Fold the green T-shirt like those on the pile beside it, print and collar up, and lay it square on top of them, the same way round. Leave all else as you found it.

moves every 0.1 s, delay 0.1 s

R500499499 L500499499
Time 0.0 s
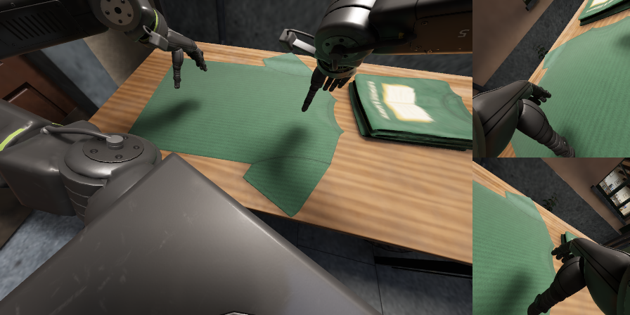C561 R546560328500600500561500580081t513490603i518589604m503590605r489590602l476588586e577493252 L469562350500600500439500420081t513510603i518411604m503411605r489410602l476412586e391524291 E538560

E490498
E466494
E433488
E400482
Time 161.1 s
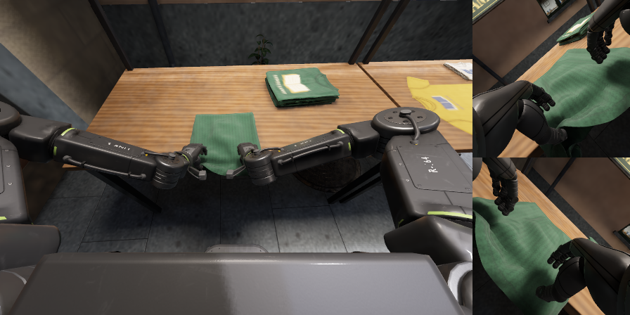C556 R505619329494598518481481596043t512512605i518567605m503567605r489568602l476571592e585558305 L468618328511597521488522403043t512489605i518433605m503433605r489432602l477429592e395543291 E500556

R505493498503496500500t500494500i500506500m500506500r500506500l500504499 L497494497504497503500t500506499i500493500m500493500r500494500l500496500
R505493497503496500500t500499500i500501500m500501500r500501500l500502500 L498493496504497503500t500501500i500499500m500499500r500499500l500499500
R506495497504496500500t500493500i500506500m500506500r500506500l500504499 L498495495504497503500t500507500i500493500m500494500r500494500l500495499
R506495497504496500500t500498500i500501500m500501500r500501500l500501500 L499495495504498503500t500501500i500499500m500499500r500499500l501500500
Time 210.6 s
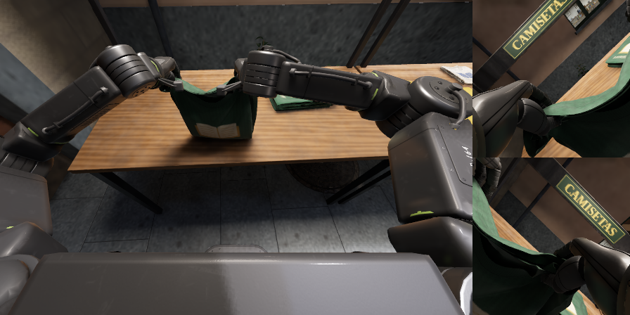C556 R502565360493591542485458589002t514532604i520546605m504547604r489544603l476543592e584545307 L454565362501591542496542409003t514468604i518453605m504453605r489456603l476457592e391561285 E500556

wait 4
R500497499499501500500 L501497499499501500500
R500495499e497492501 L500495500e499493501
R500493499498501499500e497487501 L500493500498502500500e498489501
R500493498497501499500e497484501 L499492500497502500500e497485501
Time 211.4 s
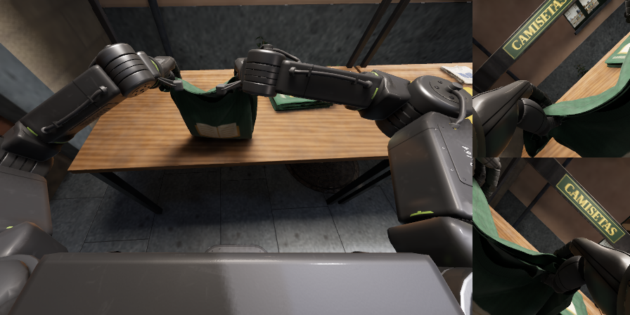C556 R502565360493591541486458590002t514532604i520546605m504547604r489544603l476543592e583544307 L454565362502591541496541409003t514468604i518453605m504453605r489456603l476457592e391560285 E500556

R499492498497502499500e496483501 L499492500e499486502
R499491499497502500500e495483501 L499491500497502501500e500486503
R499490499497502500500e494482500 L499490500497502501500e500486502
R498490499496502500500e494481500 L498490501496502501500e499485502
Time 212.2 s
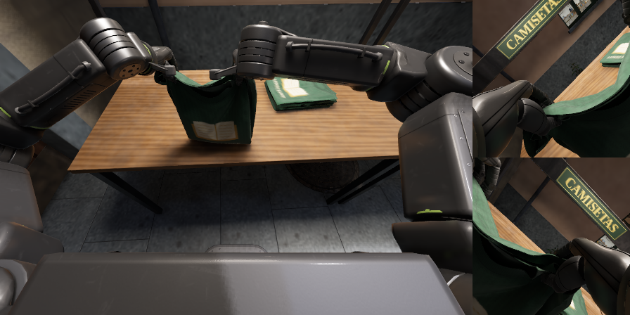C556 R501560360495594535489465593002t514532604i520546605m504547604r489544603l476543592e580533307 L453560363503594535492535407003t514468604i518453605m504453605r489456603l476457592e390551285 E500556

R496488498495503499500e489480499 L496488501495503501500e500486501
R495488497495503500500e489481499 L495488502495503501500e501485501
R494488497495503500500e488480498 L495488502495503501500e499485502
R493489497495503500500e487480498 L494489502495503501500e501486501
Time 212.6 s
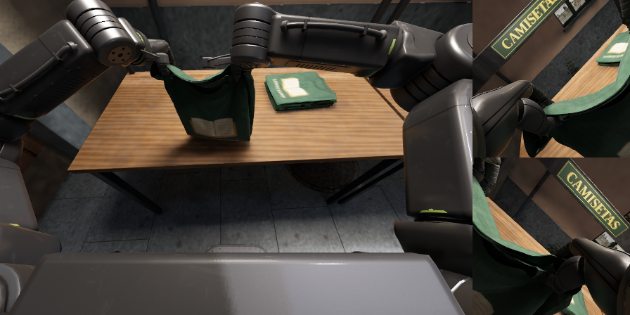C556 R499557359497595530492470595002t514532604i520546605m504547604r489544603l476543592e577527306 L452557364503595530488530405003t514468604i518453605m504453605r489456603l476457592e390547285 E500556

R493489497495503500500e486480498 L493489502495503501500e501486501
R492489496495503499500e486481498 L493489502495503500500e502487500
R492489496495503499500r500498499e485481497 L493489503495503500500e502486501
R492490495494503499500e484482497 L493489503495503501500e502487501
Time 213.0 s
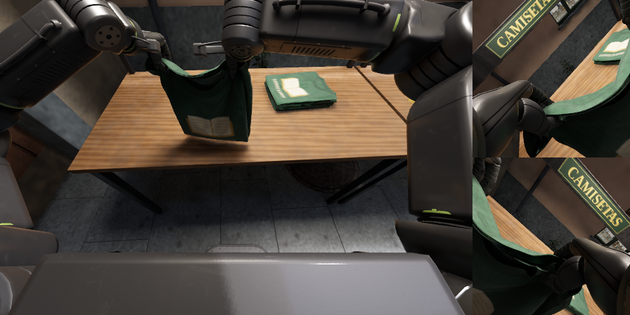C556 R497554359498597525495475597002t514532604i520546605m504547604r489544603l476543592e573521306 L449554365503597524485524404003t514468604i518453605m504453605r489456603l476457592e390542285 E500556

R491490495494503500500e484483497 L493490503494503501500e503487501
R491490495494503500500e483483497 L492490502494503501500e503488501
R491491495494503500500e483484496 L492491502494504501500e502488502
R490491495495504500500e482484496 L492491502495504501500e503489501
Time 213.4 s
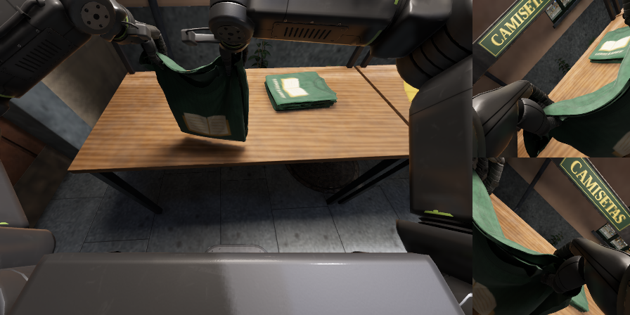C556 R494551357500598519498481598002t514532604i520546605m504547604r489543603l476543592e569515305 L447551366503598518482518403003t514468604i518453605m504453605r489456603l476457592e390538285 E500556

R490492493495505502500e484487496 L491492502495505501500e502489501
R489493491496506505500e486488496 L490492501496507502500e502489500
R487493488496507507500e487487495 L489493499496508503500e501490499
R485493485496507508500e486484493 L488492497496509504500e500490497
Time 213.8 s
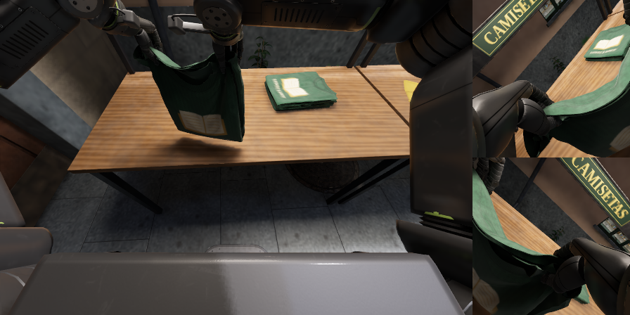C556 R491549356499599513502487599002t514532604i520546605m504547604r489543603l476543592e564510303 L444549366503599512477513404003t514468604i518453605m504453605r489456603l476457592e391535285 E500556

R483493482496508508500e484481491 L486493494496509504500e498489495
R481493479496508508500e483479489 L484493492496509504500e497488493
R479494476497508508500e482478487 L483493490496509504500e496487491
R477494473497507508500e480478486 L482494489496509504500e495488490
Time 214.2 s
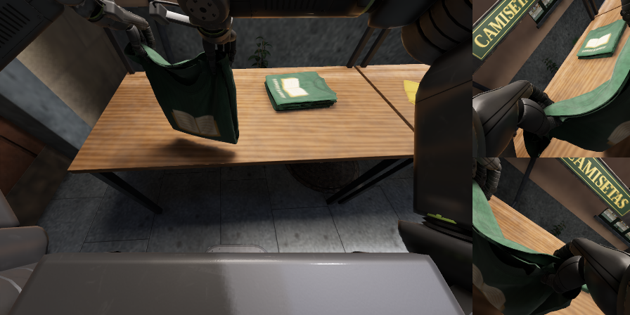C556 R485547351491599509511492599002t514532604i520546605m504547604r489543603l476543592e560505300 L439547365500600508467507406003t514468604i518453605m504453605r489456603l476457592e390531283 E500556

R476495471497507508500e478476483 L481494487497509504500e494491490
R475495469496507508500m500492497e475473479 L480494486497509504500e494492489
R474495468496507507500e473472475 L480494485497509504500e494492488
R473495467497507507500e471473473 L480495483496508504500e494491487
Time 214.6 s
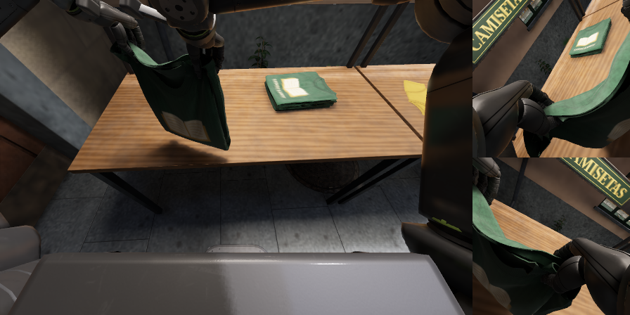C556 R477546343484598507519496598002t514532604i520546605m504547604r489543603l476543592e554497295 L433546362497600504458503409003t514468604i518453605m504453605r489456603l476457592e388528279 E500556

R472495466497507507500t503528486l500499500e473480477 L480495482496508504500e494491487
R472496466497507507500e477491488 L481495482496508504500e494491486
R472496466497506507500r501498499e481503500 L481496483497508503500e494491486
R472497467497506507500e481507505 L482496483497507503500e494492486
